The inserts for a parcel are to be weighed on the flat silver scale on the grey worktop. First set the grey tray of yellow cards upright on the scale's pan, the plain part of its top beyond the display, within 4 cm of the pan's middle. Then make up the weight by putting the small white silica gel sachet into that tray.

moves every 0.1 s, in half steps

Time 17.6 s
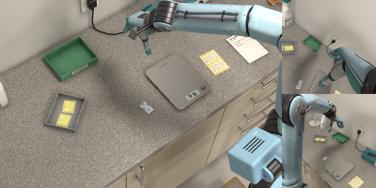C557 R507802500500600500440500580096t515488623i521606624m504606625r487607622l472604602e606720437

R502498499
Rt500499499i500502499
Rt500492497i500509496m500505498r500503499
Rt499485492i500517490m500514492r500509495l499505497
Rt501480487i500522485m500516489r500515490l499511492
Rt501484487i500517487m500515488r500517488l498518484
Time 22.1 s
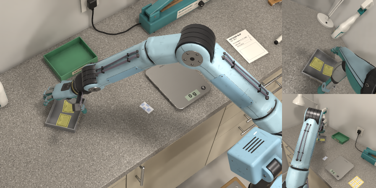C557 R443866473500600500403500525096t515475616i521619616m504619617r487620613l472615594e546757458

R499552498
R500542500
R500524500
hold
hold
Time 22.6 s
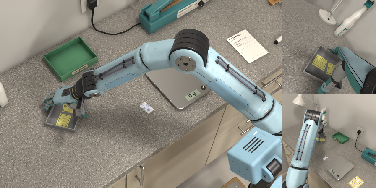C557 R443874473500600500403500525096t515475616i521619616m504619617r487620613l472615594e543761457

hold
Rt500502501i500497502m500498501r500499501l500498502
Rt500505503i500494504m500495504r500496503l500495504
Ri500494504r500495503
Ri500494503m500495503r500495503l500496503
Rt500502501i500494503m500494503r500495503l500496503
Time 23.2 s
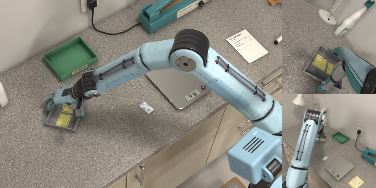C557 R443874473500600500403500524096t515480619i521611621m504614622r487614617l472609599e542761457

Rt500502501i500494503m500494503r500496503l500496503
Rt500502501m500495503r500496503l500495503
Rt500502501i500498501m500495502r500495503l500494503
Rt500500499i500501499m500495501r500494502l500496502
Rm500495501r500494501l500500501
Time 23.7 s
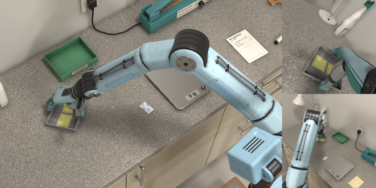C557 R443874473500600500403500524096t515481619i521609622m504606625r488606621l472602603e543761457

Rt500501500m500499500r500495500
Rt500507503i500497501m500499500l500499501
Rt500512504i500494502m500498500r500498501
Rt499514504i500492503m500496501r500496501
R502496499m500494501
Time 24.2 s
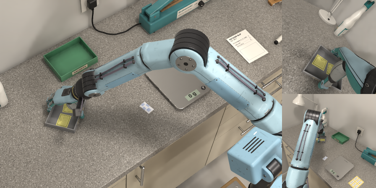C557 R443874473500600500403501524096t516485621i521608622m504607625r487606621l472601604e543761457

R502484499t498509502m500493501
R502468499
R502446499t497509502
R502432499
R502428499
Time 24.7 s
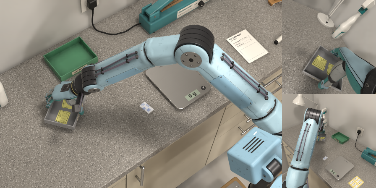C557 R443865473500600500403500524096t516485621i521608623m504606625r487606621l472601604e546758458

R502438499
R502458499
Rt497509502m501493501r501494502
hold
hold
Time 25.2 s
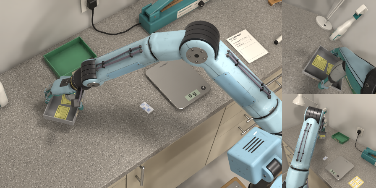C557 R443859473500600500403500524096t515485621i521608623m504606625r487606621l472601604e549755458

hold
R519496504500496500500
R542498513500492500500
R574498526500484500500
R597498535500480500500
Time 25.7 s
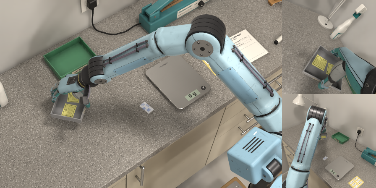C557 R450859476500600500402500519096t515485621i521608623m504606625r488606621l472601604e553752462

R614496543500474500500
R622496545500470500500
R626498547500468500500t496509501r501495501
R627498546498466501500
R627498546498464501500e640524636
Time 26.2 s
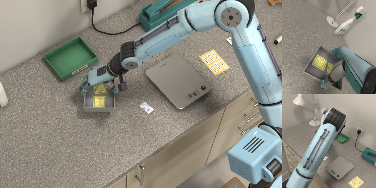C557 R476860486500600500400500496096t515486621i521608623m504606625r488606621l472601604e575748484

R627496546498464501500e650540637
R627494546499464498500
R626494547499462498500
R626496547499462498500t498507501r500494502
R627496549498462501500
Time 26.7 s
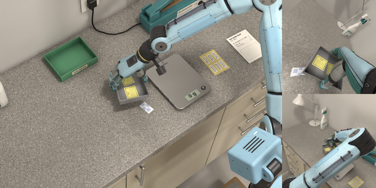C557 R503859496500600501405501469096t514485621i521608623m504606625r488606621l472601604e607758509

R627496549498464501500
R627496546498466501500
R626498547499468498500
R625500546499468498500
R618506543499472498500e620572516
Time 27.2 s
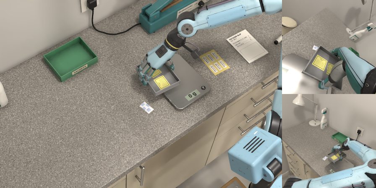C557 R530859507500600501415500447096t515485621i521608623m504606625r488606622l472601604e638773520

R609516539499476498500
R583532530499484498500
R558544520
R531546508499496498500
R515538505t499507502i499493502r501495501
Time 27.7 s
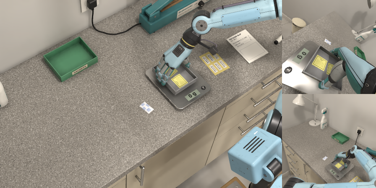C557 R545867512500600500421500439096t515485621i521608623m504606625r488606622l472601604e654785522

R504524500
hold
hold
hold
R501498497
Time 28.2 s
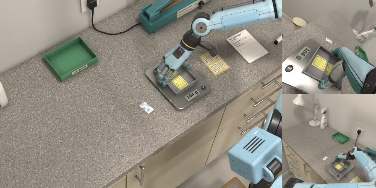C557 R545869512500600500421500439096t515484621i521607623m504606625r488606622l472601604e654786523

hold
hold
R498498497
hold
hold
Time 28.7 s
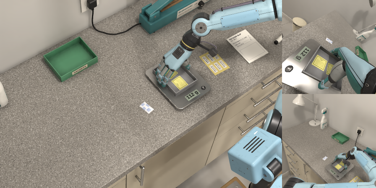C557 R545869512501600500421500439096t515484621i521607623m504606625r488606622l472601604e653786523

hold
R501500497t498506501i500495502m500495501r500496501
Rt499502500i500498500m500498500r500499500
Rt500499500i500500499m500501500r500501500
Rt500499500l500501500
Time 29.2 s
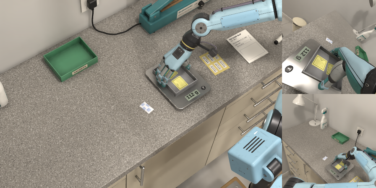C557 R545869512501600500421500439096t515482620i521608622m504607625r488607621l472601604e653786523

Rt500499500i500501500m500501500r500501500l500501499
Rt500500499i500502499m500501499r500501499l500502499
Rt500497498i500504498m500503498r500503498l500504498
Rt499495497i500506497m500507496r500507496l499508495
Rt500496498m500508496r500508496l501505497
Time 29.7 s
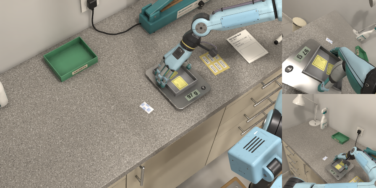C557 R545870512500600500421500439096t515479618i521612620m504611623r487610619l472604602e653786523

Rt500499499m500505497r500506497l500508494
R499496498
R499484498r500501499l499506496
R499468498
R501450497
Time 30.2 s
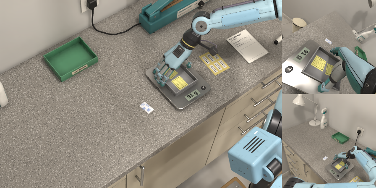C557 R545866512500600500421500439096t515478617i521615619m504615620r487616616l472613596e654785522

R501440497
R501440497
R501446497
R499464498
hold
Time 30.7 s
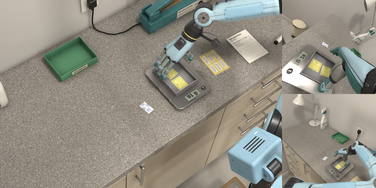C557 R545856512500600500421500439096t515478617i521615619m504616620r487616616l472613596e655780519

R499494498
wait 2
Rm500499500
Rt500502502i499498502m500485501r500491503l500499501
Rt500506504i496494504m500449490r500465501l502478510
Rt500508505i495492504m502435466r502430476l505444505
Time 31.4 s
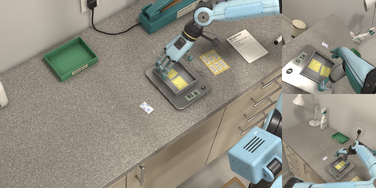C557 R545856512500600500421500439096t515480619i519613621m504593620r487602619l472607600e655779519

Rt500508504i496492503m502452458r502437456l507431476
Rt500505502m502479469r503466452l505452454
Rm501495487l503482463
Rm500498494l501499483
Rm500499496
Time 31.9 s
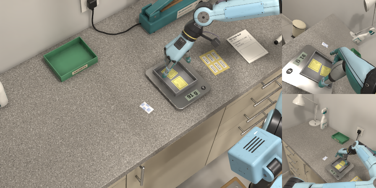C557 R545856512500600500421500439072t515488623i515606624m506544576r490540567l479538562e655779519

R493498490t500508502i500490502r501500499l501501497
R483498478500498500500t500511502i500487502
R464500459500496500500t500513501i500486499r500500499e466498510
R447504439500492500500t500510498i500489493
R430504421501490502500t500509493i500490488
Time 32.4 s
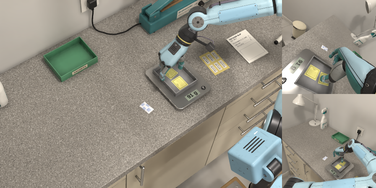C557 R538856505500600500423500437046t515504624i516586621m506543575r490540566l479539560e650779520

R421506411501488502500t499509488i500491485
R419506407500488500500t500510485i501491489
R422510412500488500500t501510488i501496494
R432516420500490500500t501505494i501497499
R443522434501492502500t500503498i500499500
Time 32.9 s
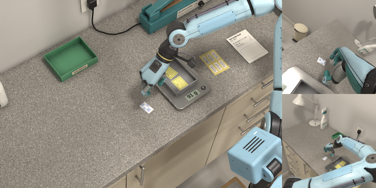C557 R522859487501600500428500430028t516517607i517576608m506543575r490540566l479539560e629775522

R459530451i500497500
R475532469t500502499i500499500
R486528483e477514508
hold
hold
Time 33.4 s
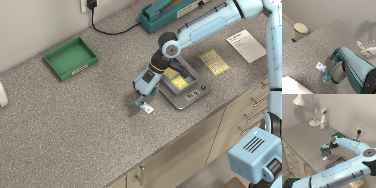C557 R517865482500600500429500429025t516519606i517574608m506543575r490540566l479539560e620777523

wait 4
R502498499
hold
hold
hold
R502518499
R503540498
R503562498
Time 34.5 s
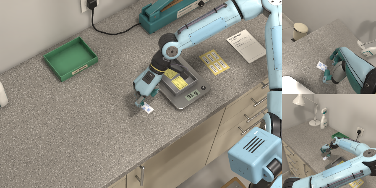C557 R517866482500600500429500429025t516519606i517574608m506543575r490540566l479539560e619778524

R503568498
R502560499
R501544497
R501524497
R501510497
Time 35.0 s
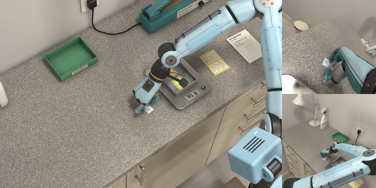C557 R518879482500600500429500429025t516519606i517574608m506543575r490540566l479539560e616783526

hold
hold
Rt500502500i500497500
Rt500504500i500496501
R502500499i500496501
Rt501503500i501496501
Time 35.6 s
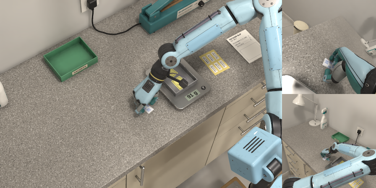C557 R518880482500600500429500429020t516523606i517571607m506543575r490540566l479539560e616783526

Ri501495500
Rt501503500
Ri500496500
Rt500503500i500496501
Rt500503500i500496501
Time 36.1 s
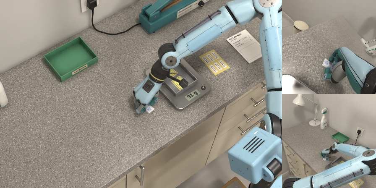C557 R518880482500600500429500429013t517526606i518565607m506543574r490540566l479539560e616783526

Rt500499500i500500501
Rt500502499i500498499m500500499r500500499l500500499
Rt500503498i500497498m500500497r500500497l500500497
R502496499t500503499
R502488499t500503499i501496499m500500497r500500497l501500497
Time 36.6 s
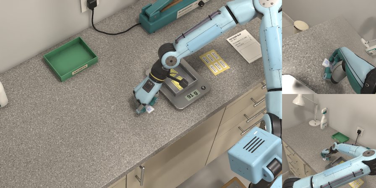C557 R518879482500600500429500429013t518527606i517566607m506543572r490540563l479539557e616783526

R501480497m500500497r500500497
R499474498m500500497l501501498
R499468498m500500497r500500497l500500498
R500458500
R502446499i500495498m500500497r500501498l500501498
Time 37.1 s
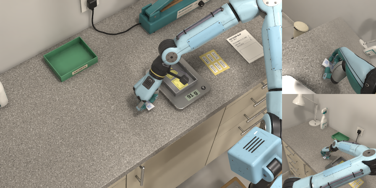C557 R518873482500600500429500429013t518527607i518565608m506543567r490540560l479539554e617780525

R502438499
R501434497
R501438497i501495498m500501499r500501499l500501499
R501452497
hold
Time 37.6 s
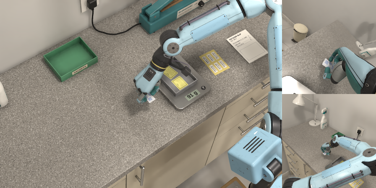C557 R518861482500600500429500429013t518527607i518565608m506544565r490542558l478541552e621774522

hold
hold
hold
R513498513500494500500e518524512
R526496529500484500500
R542496547500472500500
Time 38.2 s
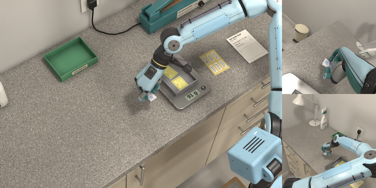C557 R520860484500600500432500427013t518527607i518565608m506544565r490542558l478542552e624777523

R550494556500462500500
R555496560499458498500
R553496561499456498500
R552496559499454498500
R552496559500454500500
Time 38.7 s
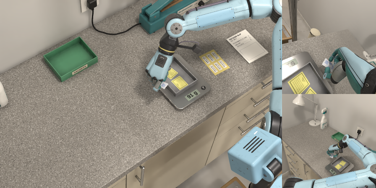C557 R531860497500600500456500410013t518527607i518565608m506544565r490542558l478542552e633790529

R553496561500454500500
R555500560502454499500e511536510
R552516559501458497500
R549538554501466497500
R535556539501478497500
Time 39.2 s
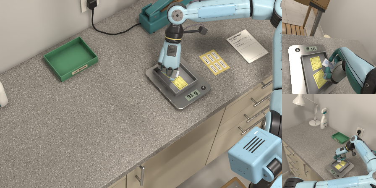C557 R542862510500600500487499401013t518527607i518565608m506544565r490542558l478542552e636799531

R519562519
R506554506
R502542499
R501524497
hold
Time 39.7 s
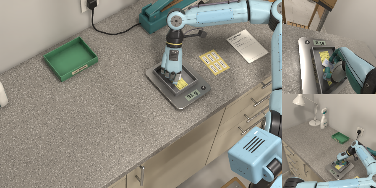C557 R544873513501600500491500400013t518527607i518565608m506544565r490542558l478542552e635804532

R501500497501500502500
hold
hold
R499498498
Rt498503498r500501499
hold
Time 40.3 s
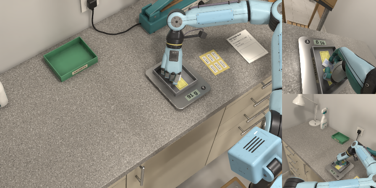C557 R544873513500600500492500400013t518527607i518565608m506544565r490542558l478542552e636805532

R498498497
hold
hold
hold
Rt500502499i501496499
Rt500501500i500499500
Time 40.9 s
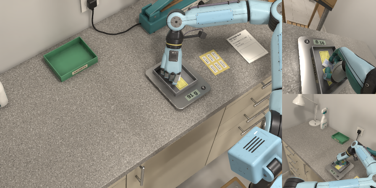C557 R544873513500600500491500400013t517527607i518566608m506544565r490542557l478542552e635805532

Rt500499500i500501500
hold
Rt500498500i500501500
Rt499497500i499504500m500499503r500499502l500499502
Rt499494500i499507500m500500506l500498504
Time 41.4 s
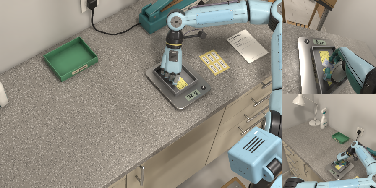C557 R544873513500600500492500400016t517525607i517567608m506544565r490542558l478541552e635805532

Rt499494500i499508500m500500506r500498506l500500503
Rm500500505l500500503
Rt500498500m500500504r500500504l500500503
R499496498r500500502l500500502
R499486498r500500502
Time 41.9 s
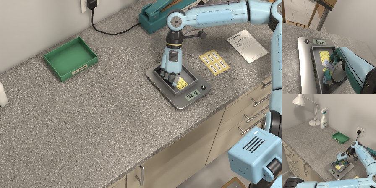C557 R544873513500600500491500400026t516519607i516575608m506544574r490541564l478540558e635805532

R501472497l501500501e499492498
R501448497l501499502e504480495
R502428499r500500501l500499501e505468492
R502410499l500499501e504452488
R501402497e501452487
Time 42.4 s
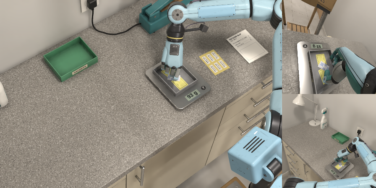C557 R544862513500600500491500400026t516519607i516575608m506544574r490540566l478539559e636799531

R501406497
R499418498
R499432498
R500446496
R501464497
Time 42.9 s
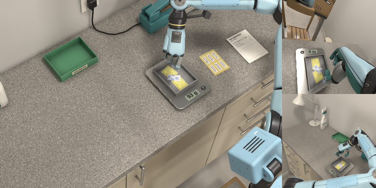C557 R544845513500600500492500400026t516519607i516575608m506544574r490540566l479539560e637791528

hold
hold
hold
hold
hold
